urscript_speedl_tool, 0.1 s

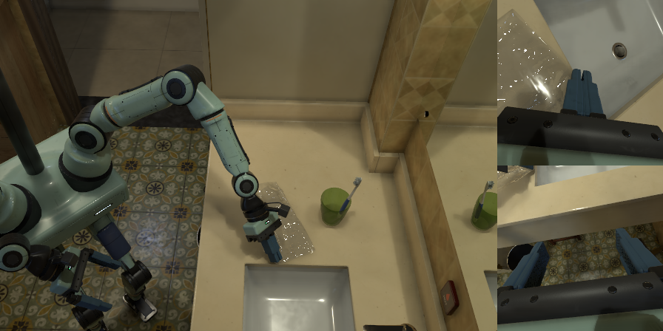R -313 1021 491, 77 64 -2, -3 0 -100, 94. L 82 1155 641, 37 74 -56, -65 -22 -73, 2. Camera 1961, 1 77 64, 100 -1 0

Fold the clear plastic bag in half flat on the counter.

speedl(in_tool([0.000, 0.000, 0.000, 0.00, 0.00, 0.00]), a=5) # right
rq_move(0) # right
speedl(in_tool([-0.001, -0.001, 0.000, -0.03, 0.05, -0.04]), a=5) # left
rq_move(243) # left
